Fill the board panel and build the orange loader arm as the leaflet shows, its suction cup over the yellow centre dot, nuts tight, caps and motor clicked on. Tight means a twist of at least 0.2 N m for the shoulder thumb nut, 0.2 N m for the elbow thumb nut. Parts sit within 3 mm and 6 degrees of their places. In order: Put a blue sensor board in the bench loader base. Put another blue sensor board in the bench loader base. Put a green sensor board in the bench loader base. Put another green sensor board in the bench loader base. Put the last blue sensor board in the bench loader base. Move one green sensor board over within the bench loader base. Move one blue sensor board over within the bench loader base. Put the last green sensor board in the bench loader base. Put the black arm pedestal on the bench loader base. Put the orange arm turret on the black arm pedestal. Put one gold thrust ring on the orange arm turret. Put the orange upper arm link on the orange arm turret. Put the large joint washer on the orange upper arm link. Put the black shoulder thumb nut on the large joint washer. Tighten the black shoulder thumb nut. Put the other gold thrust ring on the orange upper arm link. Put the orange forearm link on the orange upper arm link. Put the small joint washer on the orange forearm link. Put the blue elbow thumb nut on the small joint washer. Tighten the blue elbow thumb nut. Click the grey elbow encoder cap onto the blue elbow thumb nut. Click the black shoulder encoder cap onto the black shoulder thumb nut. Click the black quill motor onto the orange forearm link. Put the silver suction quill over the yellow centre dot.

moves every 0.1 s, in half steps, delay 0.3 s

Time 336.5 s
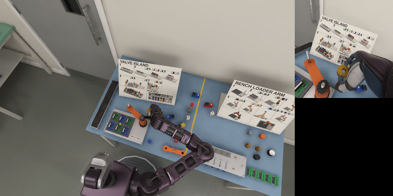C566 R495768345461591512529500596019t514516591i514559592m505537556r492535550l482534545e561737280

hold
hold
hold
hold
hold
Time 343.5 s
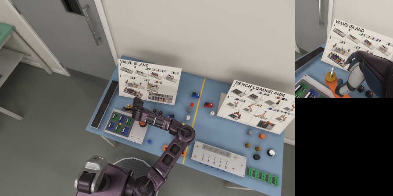C566 R471771360461591511528500596031t513509591i513569592m505537562r492534556l482533550e542728300

Rt500484506i506513504m500549531
Rt500489502i505506501m501541514
Rt498495500i504502500m502523502
hold
Rt499500500
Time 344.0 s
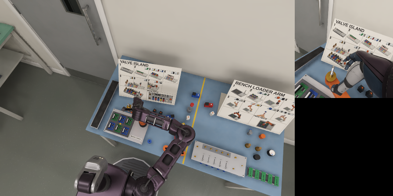C566 R471771360461591511528500596077t514492604i518588604m504575605r492534556l482533550e542728300

R499486498t500511501i500488501m500489499
R501464496500496500500t500516501
R507448488499486498500i500488500m500489499
R516446478500474494500t500502500i500501500m500499500
R524456470500466494500t500507500i500495500m500494500r500500498l500500499
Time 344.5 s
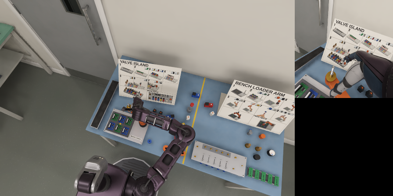C566 R472769360461591511528500596075t513495604i520582606m506584605r492534556l482533550e543727300

R526472467500462494500t500501500i500497500m500496500r500501500l500500501
R526486467498462494500m500496500r500500501
R524498468498462494500r500500501l500500501
R524502468500460494500
R526506467502460493500
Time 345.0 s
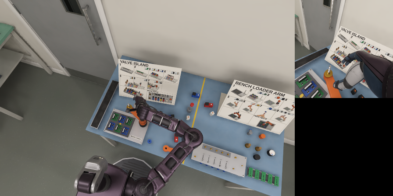C566 R477759354463593503506499600055t513507605i520574605m505575605r492534555l482533549e550720294

R527510467502462493500
R526512467502462493500
R524514468502462493500e520494471
R525516465502460493500e518496471
R525516465502460493500e517504472
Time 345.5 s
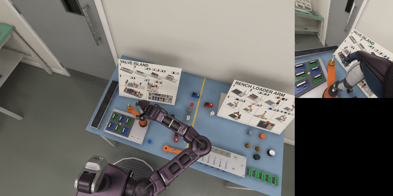C566 R484760345469595492472499596056t513505604i520573605m505574605r492534556l482533550e557719285

R525518465502462493500e517510472
R526518467503462495500
R526520467505462494500
R525518465505460494500
R523520466505460494500
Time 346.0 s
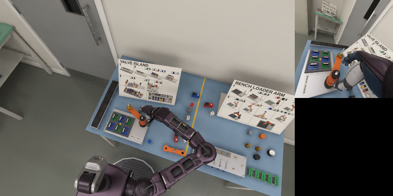C566 R491764337479597485441500581056t513505604i520573605m505574605r492534556l482533550e562720278

R523518466505462496500
R525520465505462496500
R525520465505462496500
R525518465505462496500
R525518465505462496500
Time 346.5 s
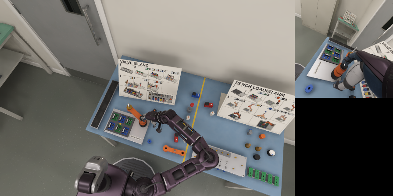C566 R498770328488598484417499556056t513505604i520573605m505574605r492534556l482533550e564724272

R526520467505462496500
R526520467506462498500e505502484
R525520465506462498500
R525520465506462498500
R525522465506462498500
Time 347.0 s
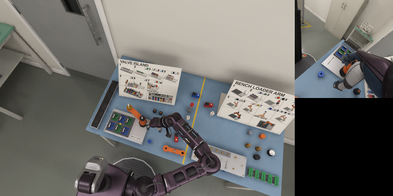C566 R506775319496599486403500525056t513505604i520573605m505574605r492534556l482533550e566727267

R525524465506462500500
R527526465506460500500
R527528465506460500500e504504484
R527530465506462500500e504494486
R525534465506462500500e503490491
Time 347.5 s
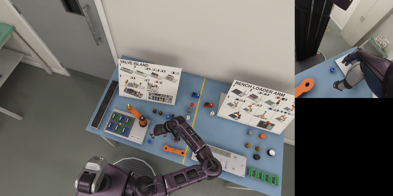C566 R513780310500600492400500491056t513505604i520573605m505574605r492534556l482533550e567728262

R526538467504464501500e503488495
R524544470505466503500e501492498
R521548473505470503500
R513546479502478501500
R507536489502488499500
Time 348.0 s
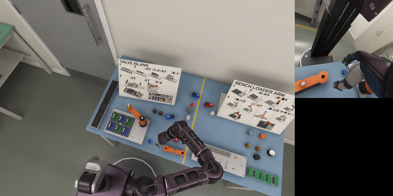C566 R521790301501600498410500456056t513505604i520573605m505574605r492534556l482533550e568727259

R501524496
hold
R498502499
hold
hold
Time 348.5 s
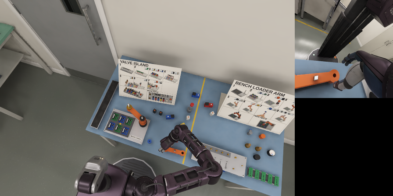C566 R524799298500600500417500444056t513505604i520573605m505574605r492534556l482533550e568729259

hold
R498500501
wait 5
R500500500
hold
hold
R498498501
hold
hold
R498518499
R498538499e495510512
R498548499
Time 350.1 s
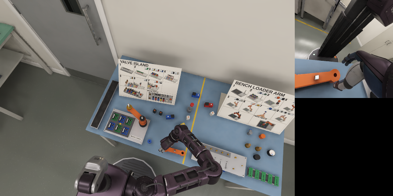C566 R524800298500600500417500444056t513505604i520573605m505574605r492534556l482533550e568729259

R498548501
R498540501
R498526501500500500500
R498512501
hold
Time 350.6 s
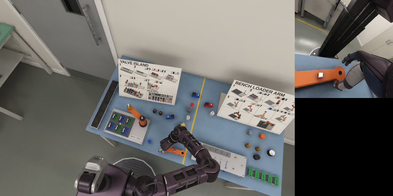C566 R524809298500600500417500444056t513505604i520573605m505574605r492534556l482533550e567732262

hold
hold
Rt500505500i500495500m500495500
hold
Rt500505500i500495500m500495500
Rt500505500i500495500m500495500
